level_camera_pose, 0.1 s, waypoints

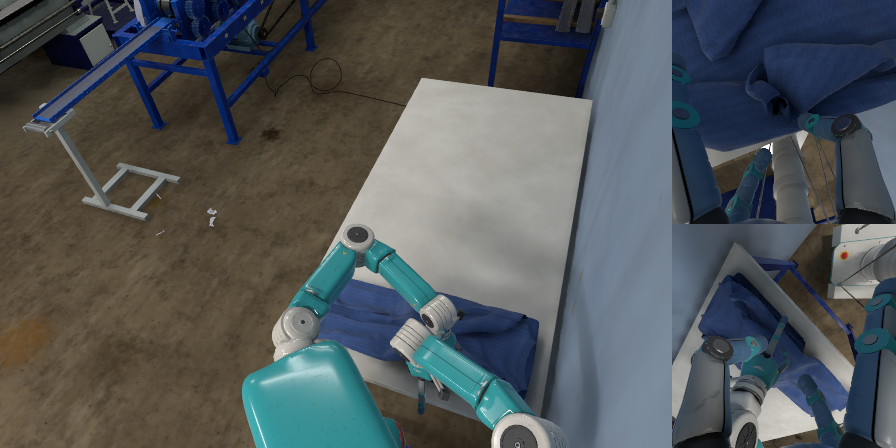R 107 1108 529, 24 96 15, -89 16 43, 45, tips 0 -29 123, 93 0 111, 0 29 123, -96 0 109. L 150 1299 666, 7 100 -3, 100 -7 -3, 40, tips 0 27 123, 96 0 108, 0 -26 123, -96 0 108. Base. Camera 1425, -8 74 67, 99 11 0
R527777382524596515411516543045t500500500i500500500m500500500r500500500 L537825416507600497600493497040t500500500i500500500m500500500r500500500 B500500500

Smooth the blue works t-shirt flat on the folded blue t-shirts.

R527777382524596515411516543046i503500497m500502499r501500500 L537821416506600497600494500040i499500501
